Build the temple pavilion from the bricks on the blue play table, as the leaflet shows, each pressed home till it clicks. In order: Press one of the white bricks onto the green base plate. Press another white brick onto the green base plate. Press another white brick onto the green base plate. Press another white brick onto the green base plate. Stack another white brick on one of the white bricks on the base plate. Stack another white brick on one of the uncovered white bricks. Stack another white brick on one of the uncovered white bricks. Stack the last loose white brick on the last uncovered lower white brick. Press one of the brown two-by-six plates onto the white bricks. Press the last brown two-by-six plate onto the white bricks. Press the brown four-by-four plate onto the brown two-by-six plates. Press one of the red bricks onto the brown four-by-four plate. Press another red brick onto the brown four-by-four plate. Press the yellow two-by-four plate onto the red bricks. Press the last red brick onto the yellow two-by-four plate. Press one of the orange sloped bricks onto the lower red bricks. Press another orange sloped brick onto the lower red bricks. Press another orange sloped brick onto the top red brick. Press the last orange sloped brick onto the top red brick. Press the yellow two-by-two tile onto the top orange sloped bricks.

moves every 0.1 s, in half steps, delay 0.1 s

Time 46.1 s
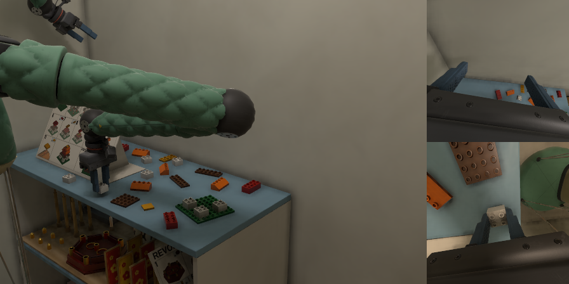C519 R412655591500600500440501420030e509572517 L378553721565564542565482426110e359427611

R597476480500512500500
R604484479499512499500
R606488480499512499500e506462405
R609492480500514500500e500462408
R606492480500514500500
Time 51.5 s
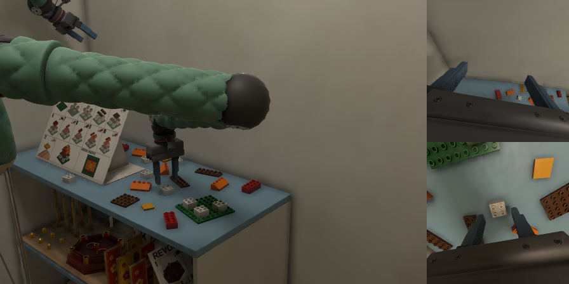C519 R462651594500600500417500444050e512558485 L378553721565564542565482426110e359427611

R497520500
R496530499e499514513
R497532497e499512513
R499526499
R497518500
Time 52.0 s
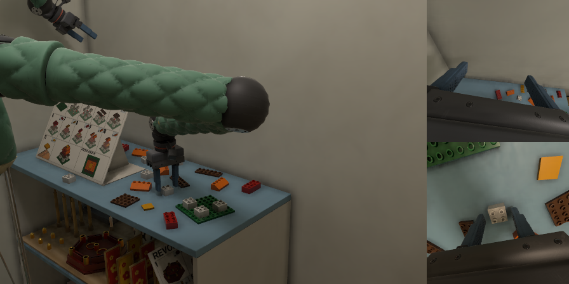C519 R462657593500600500417500444050e512560486 L378553721565564542565482426110e359427611

hold
R497500500500502500500
hold
R497498500500500500460
R497498500500500500460
R497498500500500500460
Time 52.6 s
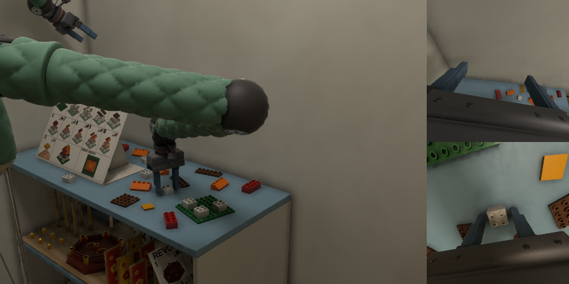C519 R462659593500600500416500445050e512561486 L378553721565564542565482426110e359427611

hold
R497496500500500500469
hold
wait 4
R506488494
R517476488
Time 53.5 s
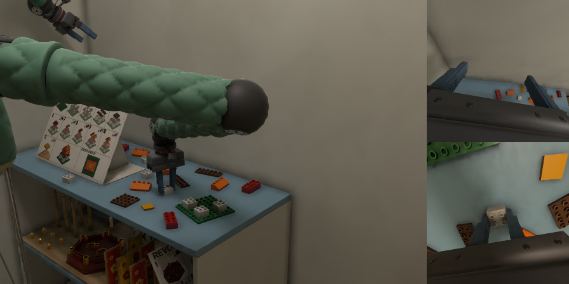C519 R462659594500600500416500445030e512561486 L378553721565564542565482426110e359427611

R544470475
R566474464
R583478452e492476428
R590480448e489476431
R587484451e489476436
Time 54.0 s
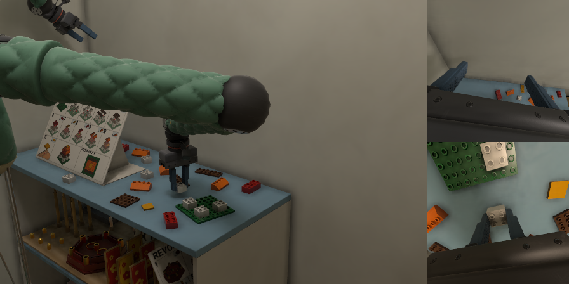C519 R475654586500600500416500445030e511557473 L378553721565564542565482426110e359427611

R579490457
R560500467
R544510475
R522514486
R507514493
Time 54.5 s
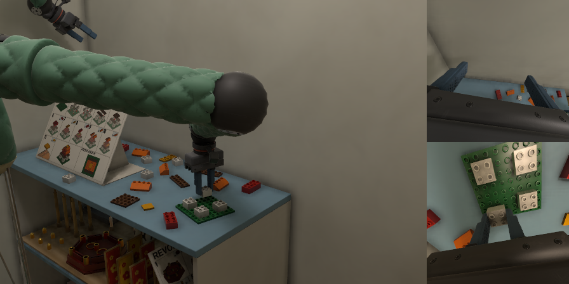C519 R493653576500600500416500445030e508553459 L378553721565564542565482426110e359427612

R499508499
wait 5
R497496500
hold
hold
R497498500500498500500
R497500500
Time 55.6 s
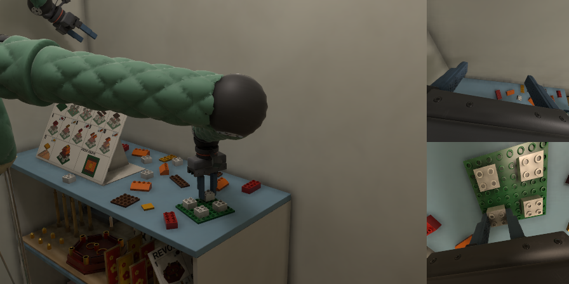C519 R495656576500600500416500445030e508554459 L378553721565564542565482426110e359427612

R499502499
R499504499
R497510500
R497512500
R497512500
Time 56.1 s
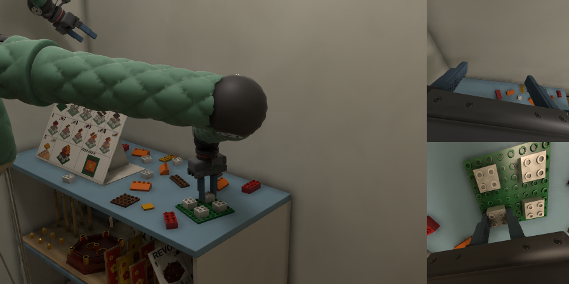C519 R495657575500600500417500444030e508554459 L378553721565564542565482426110e359427612

R497514500
hold
hold
R497504500
R497500500
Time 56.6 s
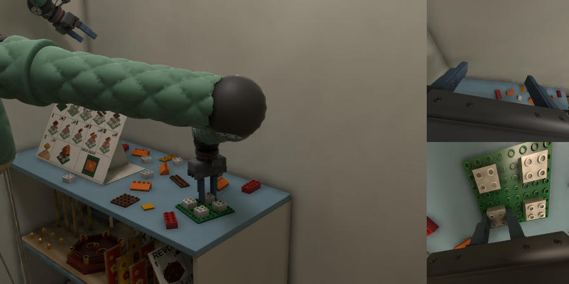C519 R495658575500600500417500444030e508555460 L378553721565564542565482426110e359428612

hold
hold
hold
R496498499500500500515
R496498499500500500512
hold
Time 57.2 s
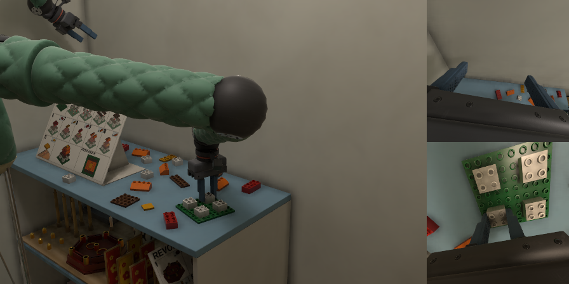C519 R495658576500600500417500444030e508555460 L378553721565564542565482426110e359427612

R497498500
R497494500
R497482500
R497464500
R493440504499508499500e503480503
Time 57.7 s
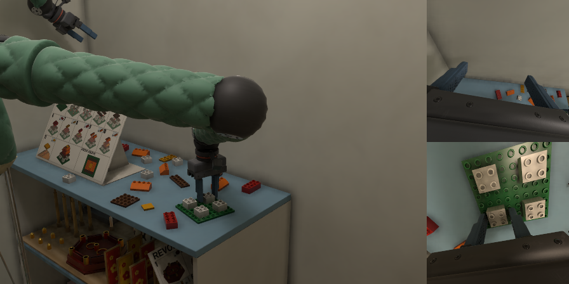C519 R495657576500600500417500444042e508554459 L378553721565564542565482426110e359427612

R485426513497518497508e506478511
R471432527496526496500e512482534
R458450540494534497500
R447470549493538499500
R443484553493540499500
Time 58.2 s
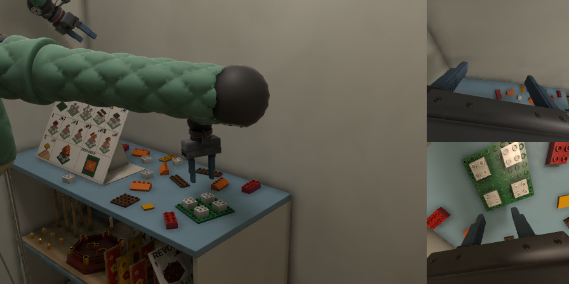C519 R490643580502600497408500460050e509550463 L378553721565564542565482426110e359428612

R441496555491540497500
R441500555491540497500
R439504555493540499500e510514596
R440506553493538499500
R440506553492538500500
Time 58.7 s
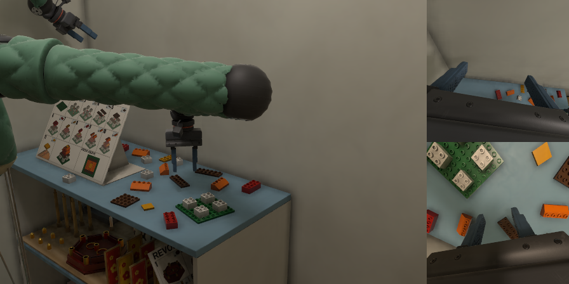C519 R475642594501600490400500494050e513553484 L378553721565564542565482426110e359427611

R440506553493538502500
R440506553493540502500
R439506555493540502500
R438506555493538502500e491524584
R438506555494538503500e488522581
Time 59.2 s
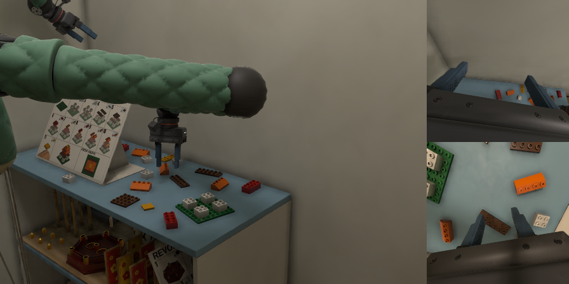C519 R461644608495599484404500529050e513558506 L378553721565564542565482426110e359427611

R438506555494540503500e487524577
R440508553494538503500e485528569
R446512550494532503500e484530565
R452514543497526503500e484528554
R466516529499516501500
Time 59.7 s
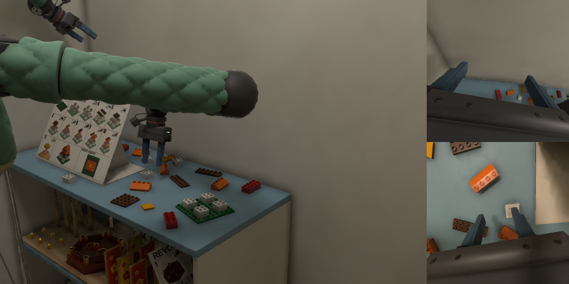C519 R446647622487597481419500558050e509564524 L378553721565564542565482426110e359427611

R478512517
R490506507
hold
hold
R499498499
hold
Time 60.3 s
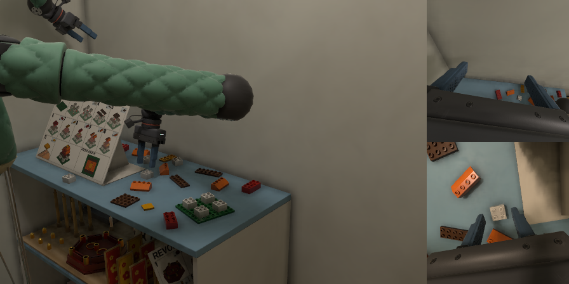C519 R441650626485597481423500564050e508567529 L378553721565564542565482426110e359427611

hold
hold
R499498499
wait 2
R497498500
hold
R497504500500502500500
R499514501
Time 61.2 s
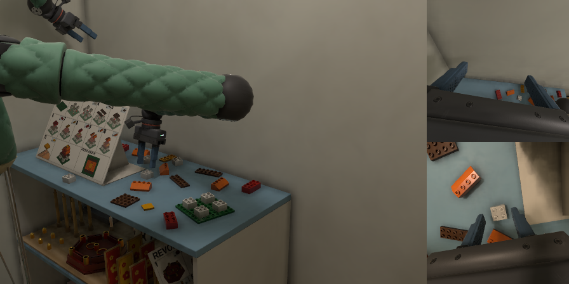C519 R441650626485597481423500564050e508567529 L378553721565564542565482426110e359427611

R499526501500502500500
R499532501500502500500
R497530500
R497524500
R497514500
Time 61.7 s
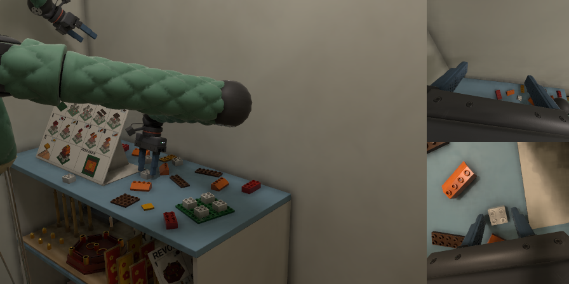C519 R441657626484597482424500565050e507570529 L378553721565564542565482426110e359427611

hold
hold
R500496500500500500460
R500496500500500500460
R497498500500500500460
R497498500500500500460
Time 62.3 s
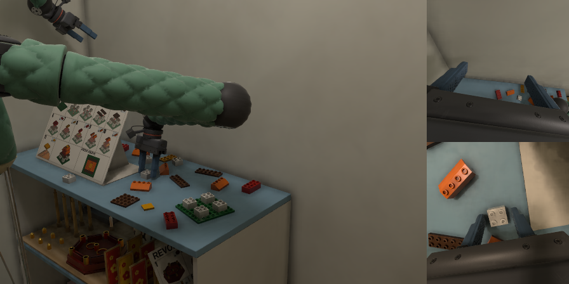C519 R442659626484597482424500565047e507572529 L378553721565564542565482426110e359427611

R497498500500500500490
R497498500500500500490
R497498500500500500490
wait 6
R501486493
R508472483500502500500
R525466460501506499500
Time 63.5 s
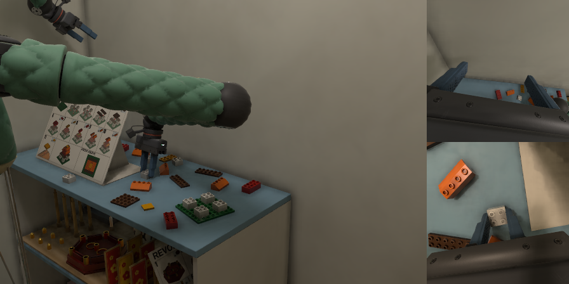C519 R442658626484597482424500565030e507571529 L378553721565564542565482426110e359427611

R539468437500508500500
R551472416500510500500e520476405
R557476407499512501500e517474397
R561482406497514500500e513476392
R562484404499514499500e507478387
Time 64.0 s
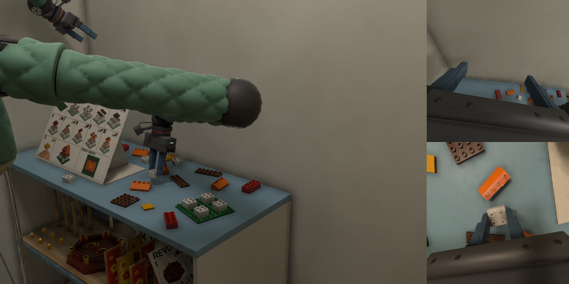C519 R452651610483597483429499570030e511565508 L378553721565564542565482426110e359427611

R561486406499512499500
R560486404500512500500
R560486404499512501500
R560484404500514500500
R555488414500512500500
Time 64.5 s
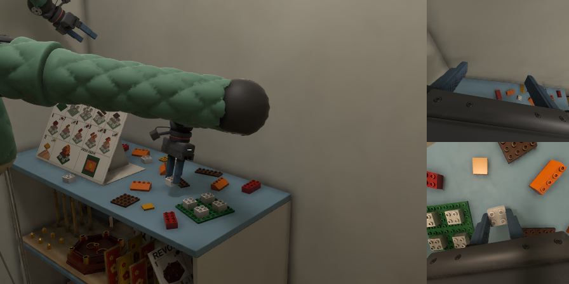C519 R469648586481597485438500578030e511559477 L378553721565564542565482426110e359427611

R550494423499510499500e483482420
R539502440497506500500e488484446
R528508454499504499500
R514514474
R504514490
